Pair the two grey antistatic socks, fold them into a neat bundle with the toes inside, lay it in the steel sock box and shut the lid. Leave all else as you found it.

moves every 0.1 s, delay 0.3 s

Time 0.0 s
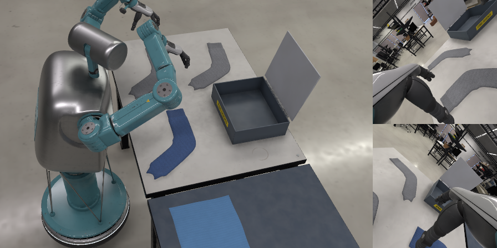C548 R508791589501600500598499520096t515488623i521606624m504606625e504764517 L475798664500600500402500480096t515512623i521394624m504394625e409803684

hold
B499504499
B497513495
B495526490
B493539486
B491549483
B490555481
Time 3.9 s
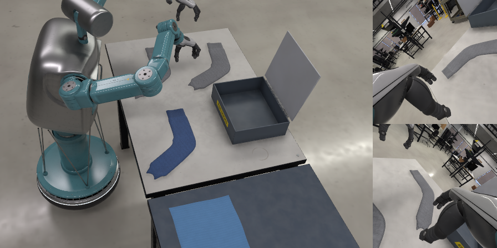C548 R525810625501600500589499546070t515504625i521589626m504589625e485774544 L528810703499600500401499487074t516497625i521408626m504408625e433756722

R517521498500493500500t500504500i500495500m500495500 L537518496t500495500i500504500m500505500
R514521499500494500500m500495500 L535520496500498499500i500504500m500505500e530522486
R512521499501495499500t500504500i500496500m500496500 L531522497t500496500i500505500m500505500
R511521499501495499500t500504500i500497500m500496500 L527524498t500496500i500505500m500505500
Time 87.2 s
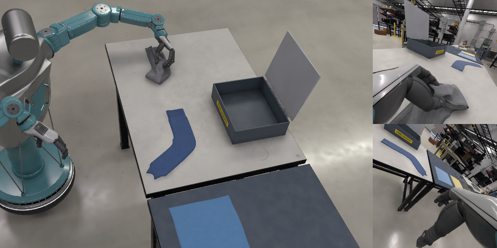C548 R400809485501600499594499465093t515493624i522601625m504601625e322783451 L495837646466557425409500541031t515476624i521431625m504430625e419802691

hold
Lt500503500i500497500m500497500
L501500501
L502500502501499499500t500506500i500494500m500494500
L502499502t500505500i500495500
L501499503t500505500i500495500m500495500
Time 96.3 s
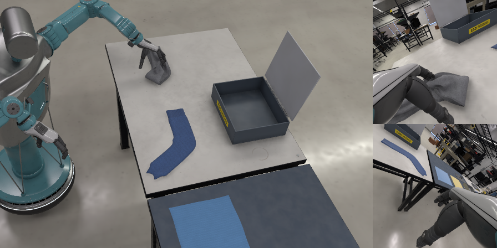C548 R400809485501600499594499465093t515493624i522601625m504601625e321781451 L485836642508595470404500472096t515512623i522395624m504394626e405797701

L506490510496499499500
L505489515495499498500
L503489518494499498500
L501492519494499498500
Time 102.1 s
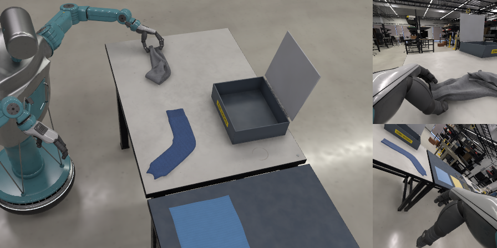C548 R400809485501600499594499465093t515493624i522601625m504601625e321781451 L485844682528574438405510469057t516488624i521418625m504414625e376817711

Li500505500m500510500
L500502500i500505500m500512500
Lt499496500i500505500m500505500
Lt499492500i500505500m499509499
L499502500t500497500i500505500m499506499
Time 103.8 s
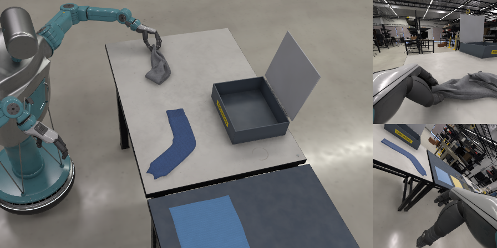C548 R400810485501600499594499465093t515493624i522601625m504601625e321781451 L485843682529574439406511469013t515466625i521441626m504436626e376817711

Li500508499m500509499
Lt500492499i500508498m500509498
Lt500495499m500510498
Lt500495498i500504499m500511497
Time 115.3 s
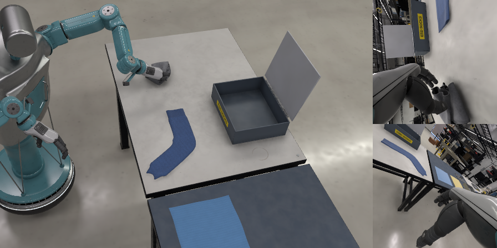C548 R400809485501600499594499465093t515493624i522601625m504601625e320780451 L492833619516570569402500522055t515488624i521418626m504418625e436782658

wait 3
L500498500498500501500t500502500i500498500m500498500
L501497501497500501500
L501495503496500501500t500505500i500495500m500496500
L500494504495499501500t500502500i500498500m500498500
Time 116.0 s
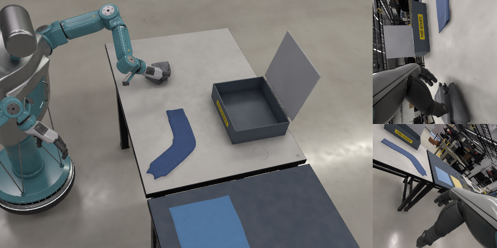C548 R400809485501600499594499465093t515493624i522601625m504601625e320780451 L492833619516571569402500522062t515492624i521415626m504414625e436782658

L500494504494499501500t500506500i500494500m500494500
L501494504494500501500t500503500i500498500m500497500
L501494505493500502500t500508500i500493500m500493500
L501494506493499502500t500503500i500498500m500498500
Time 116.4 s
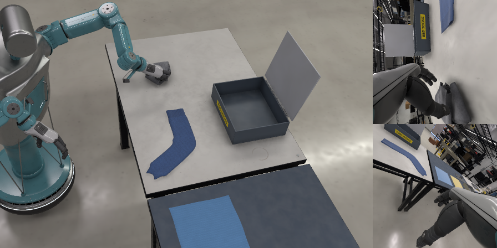C548 R400809485501600499594499465093t515493624i522601625m504601625e320780451 L492831620514575565402500522069t515495624i521411626m504411625e435782661

L501495507492499501500t500507500i500493500m500493500
L501497508491499502500t500503500i500497500m501497500
L501498510490500502500t500507500i500493500m501493500
L502499511489500502500t500503500i500497500m500497500e491500518
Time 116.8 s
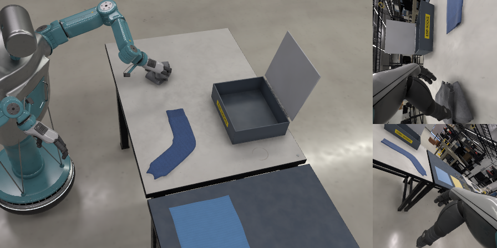C548 R400809485501600499594499465093t515493624i522601625m504601625e320780451 L492829622512581557402500521081t515501624i521405626m504405625e433781666

L503500513488500502500t500504499i500496499m500495500e489500520
L503500515487499502500t500502500e488505522
L502499517487499502500t500503499i500497499m500497500
L502499517487500502500t500502500i500498500
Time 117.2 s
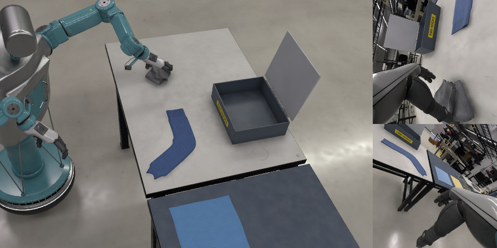C548 R400810485501600499594499465093t515493624i522601625m504601625e320780451 L493828625510589545402500521094t515508624i521399626m504400625e430782673

L502499516487500502500t500502500i500498500m500498500
L502500516487499502500m500499500
L502500514488499502500t500501500i500499500m500498500
L502501511489500502500m500498500
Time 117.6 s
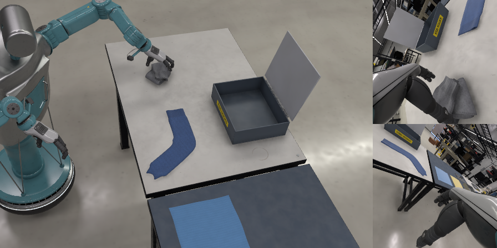C548 R400809485501600499594499465093t515493624i522601625m504601625e320780451 L494828631507596528402501520096t515510623i522396625m504396625e424784682

L502505509491500502500
L501510508493500501500e492502510
L500514506495500501500e493503507
L500516504495500501500i500498499
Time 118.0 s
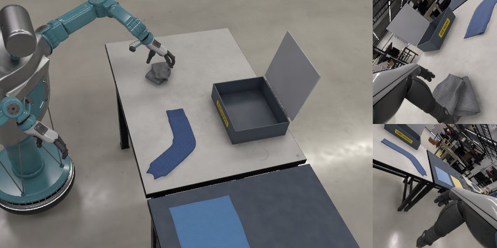C548 R400809485501600499594499465093t515493624i522601625m504601625e320780451 L494829636504599511402502519096t515512623i522395625m504394626e419787689

L500516503496500501500
L500514502497500500500
L499511501
L499510500e499498501
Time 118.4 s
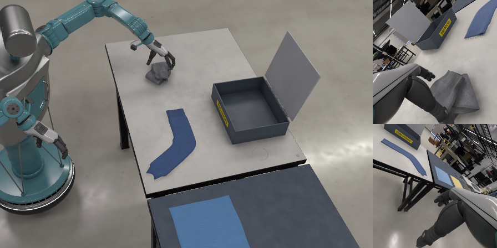C548 R400809485501600499594499465093t515493624i522601625m504601625e320780451 L494834638502600502402502519096t515512623i521396625m504394626e416789692

L500509500
L501508500
L501509501
L501508501
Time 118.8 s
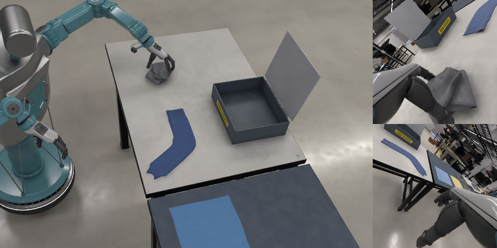C548 R400809485501600499594499465093t515493624i522601625m504601625e320780451 L494839639502600499402502519096t515512623i521398625m504394626e415790693

L500507500
L500506500
L500505500
L500504500
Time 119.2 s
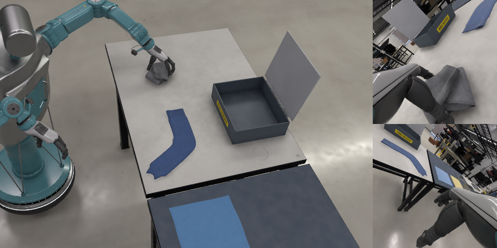C548 R400810485501600499594499465093t515493624i522601625m504601625e320780451 L495843639502600500402502519096t515512623i521398625m504394626e415790693

hold
hold
hold
Lt500497501i500499500m500503500
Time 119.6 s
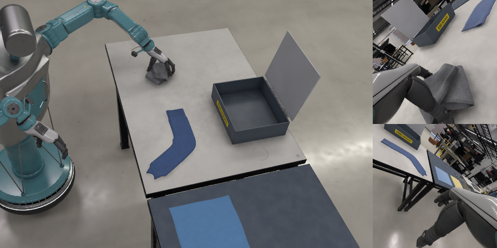C548 R400809485501600499594499465093t515493624i522601625m504601625e320780451 L495844639503600499402503519096t515512623i521398625m504394625e416791693

Lt500495501i500501500m500501500
Lt500488503i500505501m500504500
L500501500t501482504i499510502m500506501
Lt501478504i499512502m500510501
Lt501479503i500511502m500509501
Li500507501
Lt501487501i500504500m500503500
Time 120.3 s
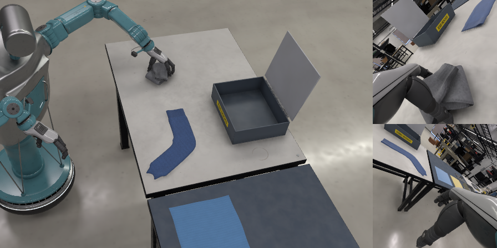C548 R400809485501600499594499465093t515493624i522601625m504601625e320780451 L494844639502600499402502519093t515507624i521402626m504396625e416791693

Lt501478500i500509500m500505500
Lt501473499i500512499m500506499
Lt502472498i500511499m500506499
L502504501t502475497i500509498m500506499
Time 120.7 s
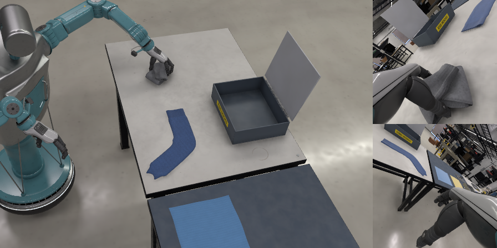C548 R400809485501600499594499465093t515493624i522601625m504601625e320780451 L494844639502600500402502519075t515498626i521412628m504405626e416791693

Lt502476494i500511497m500511499
Lt502478493i500517495m500519498
Lt501486495i500511497m500515499
L500502500500500500500t499505500i500497500m500503500
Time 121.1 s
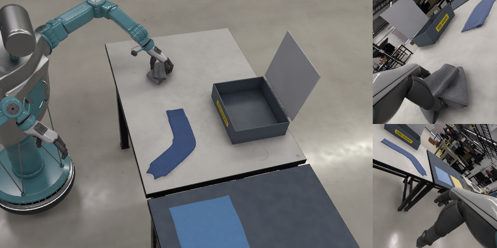C548 R400809485501600499594499465093t515493624i522601625m504601625e320780451 L494843639501600500402501519048t515481626i521424627m504412625e416790693

Lt498517503i500488502
Lt498523503i500483502m500491501
L500501500t499517502i501490501m500498501
Lt499515502i501493501m500499501
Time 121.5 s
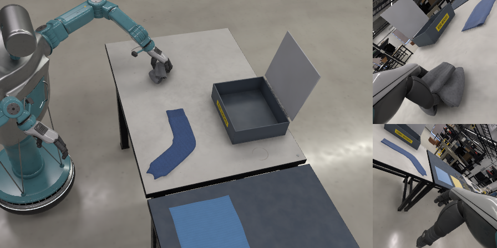C548 R400809485501600499594499465093t515493624i522601625m504601625e320780451 L495844639502600500402502519018t517465621i521435623m504427624e416791693

Lt500503501i500501500m500500501
Lt500493500i500505500m500501500
Lt501485498i499510499m500503499
Lt501480496i500512498m500505498
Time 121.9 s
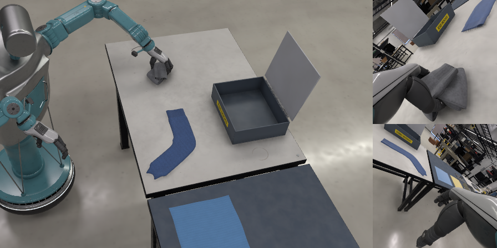C548 R400809485501600499594499465093t515493624i522601625m504601625e320780451 L495844639502600500402502519044t515481624i521421625m504422625e416791693

Lm500504499
Lt500491498i500504499
Lt500500501i500500501
Lt500504502i500499501
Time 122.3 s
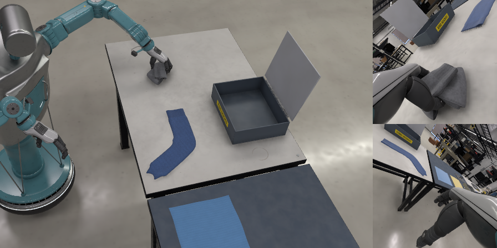C548 R400809485501600499594499465093t515493624i522601625m504601625e320780451 L494844639501600500402501519031t516472623i521429625m504424625e416791693

Lt500505502i500498501
L500501500i500499500
Lm500501501
Lt499504501i500499500
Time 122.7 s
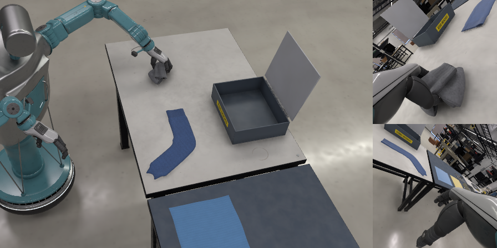C548 R400809485501600499594499465093t515493624i522601625m504601625e320780451 L494844639502600500402502519023t516467623i521431625m504426624e416791693

Li500499500
L499499500t499504501
L499496500
L500494501t500503501i500499501
L500492500
L501491500
L501490500
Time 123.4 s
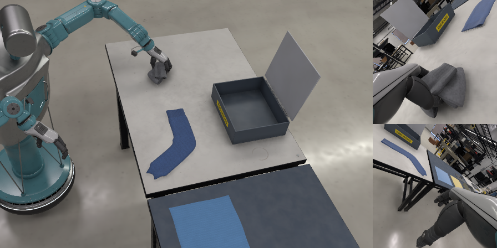C548 R400810485501600499594499465093t515493624i522601625m504601625e320780451 L494843639501600500402501519027t515471624i521430625m504427625e416790693

L501490500i500501500
L500490500
L500490500
L500490500
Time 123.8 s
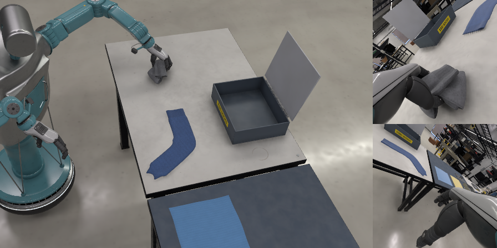C548 R400809485501600499594499465093t515493624i522601625m504601625e320780451 L494840639502600500402502519029t515472624i521429626m504427625e415789693

L500491500
L500493500
L500494500
L500496500
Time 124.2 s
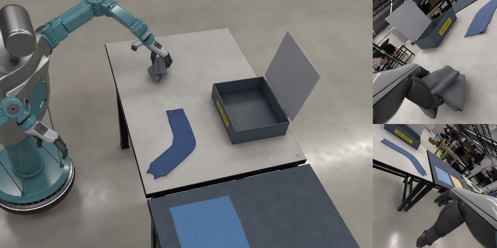C548 R400809485501600499594499465093t515493624i522601625m504601625e320780451 L494835639502600500402502519029t515472624i521429626m504427625e415788693

hold
hold
hold
hold
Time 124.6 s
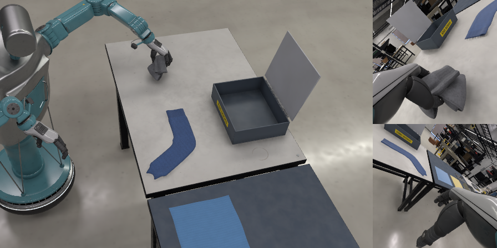C548 R400809485501600499594499465093t515493624i522601625m504601625e320780451 L494833639502600500402502519029t515472624i521429626m504427625e415788693

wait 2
Re499494501 L500496499500499500500e499491499
L500492499500497500500
L501488500500496499500
L502490500500495500500
L503486499500494500500
L502484499500494500500
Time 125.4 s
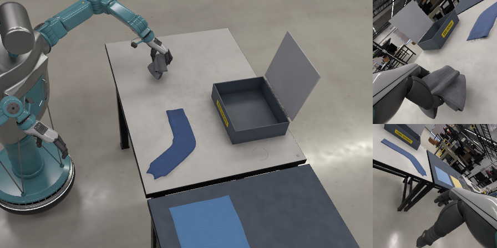C548 R400809485501600499594499465093t515493624i522601625m504601625e319778451 L494831639502600500401502516029t515472624i521429626m504427625e415785692

L503483499500494499500
L504485499500493500500
L505485499500492500500
L505484498500492500500
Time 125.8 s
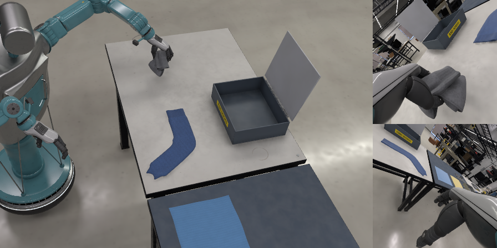C548 R400809485501600499594499465093t515493624i522601625m504601625e319778451 L495825639502600500400502508029t515472624i521429626m504427625e416783691

L506485497500493500500
L507486497500493500500
L508487497500493500500
L508487497501493499500
